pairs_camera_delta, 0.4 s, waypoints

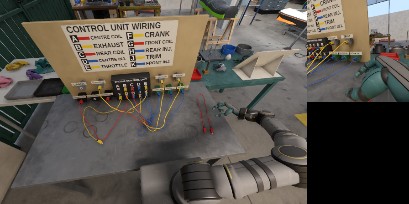R 364 57 729, -82 39 42, -13 -84 53, 19, tips 12 18 105, 13 61 105, 5 37 62. Base. Head -8 49. Camera 706, 0 -66 -75

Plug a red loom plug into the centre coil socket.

position x=+0 y=+23 z=+1 rotation rx=-7.2 ry=-16.9 rz=-24.3 grip=+1 thumb thumb_x=+0 thumb_y=+0 thumb_z=-1 middle middle_x=+0 middle_y=+0 middle_z=+0 | base forward=+0 left=+0 turn_left=+0.0
